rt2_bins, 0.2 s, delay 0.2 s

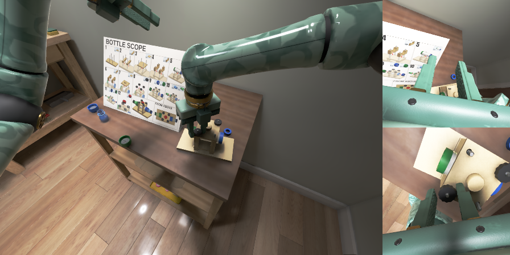R 515 1 873, 1 -1 -100, 44 -90 1, 31. L 658 134 1128, 51 -61 -60, -52 -78 35, 32. Base. Head 3 48. Camera 214 4 1221, 67 3 -74, 5 -100 0

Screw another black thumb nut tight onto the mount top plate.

0 128 128 131 128 128 189 182 128 128 128 128 128 128 182 128 128 128 128 128
